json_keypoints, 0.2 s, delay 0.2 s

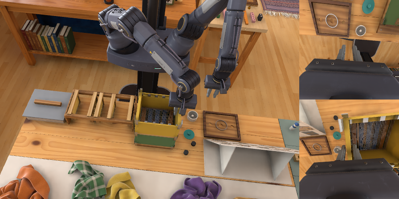R 486 174 226, 0 1 -100, 0 -100 -1, 22. L 331 341 182, 0 0 -100, 0 -100 0, 22. Camera 1058 42 1122, -57 -1 -82, -9 99 6
{"right": {"points": [485.8, 173.2, 345.8, 485.6, 194.9, 225.9, 485.6, 153.0, 225.6]}, "left": {"points": [330.5, 341.1, 301.9, 330.7, 319.9, 181.9, 330.8, 362.4, 181.9]}}

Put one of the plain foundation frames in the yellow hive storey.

{"right": {"points": [485.3, 170.9, 353.6, 485.1, 192.6, 233.7, 485.1, 150.7, 233.5]}, "left": {"points": [330.5, 341.0, 302.0, 330.6, 319.9, 181.9, 330.8, 362.4, 182.0]}}
